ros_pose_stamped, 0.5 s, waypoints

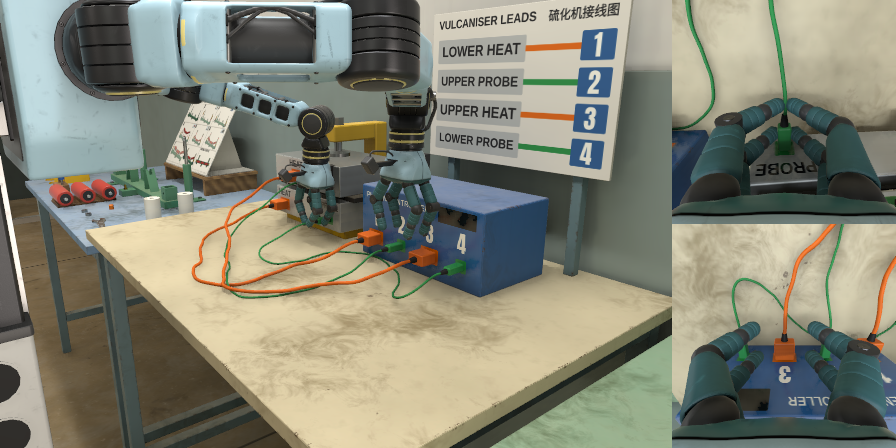R 515 -206 115, -3 0 -100, -1 100 0, 48, tips 19 -32 131, 19 32 131, -19 33 131, -19 -32 131. L 540 112 53, -1 8 -100, 0 100 8, 0, tips 19 10 129, 19 -7 129, -19 -12 130, -19 13 131. Base. Camera -110 -878 375, 56 78 -27, 81 -59 -1
right_pose: {position: {x: 0.5149, y: -0.2062, z: 0.1151}, orientation: {x: 0.006, y: -1.000, z: -0.001, w: 0.015}}
right_gripper: {position: 0.0484}
right_thumb: {thumb_x: 0.0187, thumb_y: -0.0322, thumb_z: 0.1311}
right_index: {index_x: 0.0186, index_y: 0.0324, index_z: 0.1309}
right_middle: {middle_x: -0.0186, middle_y: 0.0326, middle_z: 0.1310}
right_ring: {ring_x: -0.0186, ring_y: -0.0322, ring_z: 0.1309}
left_pose: {position: {x: 0.5399, y: 0.1118, z: 0.0534}, orientation: {x: 0.002, y: -0.999, z: -0.038, w: 0.003}}
left_gripper: {position: 0.0004}
left_thumb: {thumb_x: 0.0190, thumb_y: 0.0097, thumb_z: 0.1294}
left_index: {index_x: 0.0186, index_y: -0.0069, index_z: 0.1291}
left_middle: {middle_x: -0.0186, middle_y: -0.0123, middle_z: 0.1304}
left_ring: {ring_x: -0.0186, ring_y: 0.0133, ring_z: 0.1311}
base: {forward: 0.0000, left: 0.0000, turn_left: 0.000}

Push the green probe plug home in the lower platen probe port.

right_pose: {position: {x: 0.5158, y: -0.2063, z: 0.1145}, orientation: {x: 0.005, y: -1.000, z: 0.000, w: 0.016}}
right_gripper: {position: 0.0486}
right_thumb: {thumb_x: 0.0187, thumb_y: -0.0322, thumb_z: 0.1310}
right_index: {index_x: 0.0186, index_y: 0.0325, index_z: 0.1308}
right_middle: {middle_x: -0.0186, middle_y: 0.0333, middle_z: 0.1307}
right_ring: {ring_x: -0.0186, ring_y: -0.0319, ring_z: 0.1309}
left_pose: {position: {x: 0.5470, y: 0.1110, z: 0.0527}, orientation: {x: 0.002, y: -0.999, z: -0.035, w: -0.001}}
left_gripper: {position: 0.0000}
left_thumb: {thumb_x: 0.0190, thumb_y: -0.0091, thumb_z: 0.1195}
left_index: {index_x: 0.0186, index_y: 0.0208, index_z: 0.1113}
left_middle: {middle_x: -0.0186, middle_y: 0.0192, middle_z: 0.1106}
left_ring: {ring_x: -0.0186, ring_y: -0.0205, ring_z: 0.1101}
base: {forward: 0.0001, left: 0.0000, turn_left: 0.000}
